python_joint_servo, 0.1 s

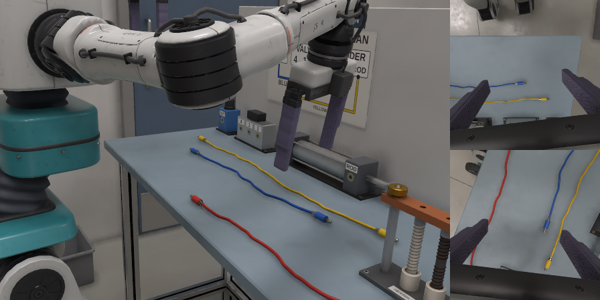R joints 45 90 -31 102 104 -99 97, 369 -455 168, 4 20 -98, 99 13 7, 128. L joints 128 30 -92 104 126 -98 75, 359 100 311, 0 0 -100, 0 100 0, 128. Torso joints 368. Base. Camera -211 -951 404, 59 75 -30, 79 -62 3
right.servo_j([0.790, 1.574, -0.542, 1.785, 1.817, -1.720, 1.690])
right.gripper.move(0.128)
left.servo_j([2.240, 0.532, -1.613, 1.808, 2.204, -1.718, 1.313])
left.gripper.move(0.128)
torso.move(0.368)
base.move(0.000, 0.000, 0.000)

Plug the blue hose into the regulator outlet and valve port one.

right.servo_j([1.036, 1.470, -0.808, 1.775, 1.740, -1.747, 1.803])
left.servo_j([2.239, 0.533, -1.615, 1.811, 2.203, -1.715, 1.313])
torso.move(0.369)
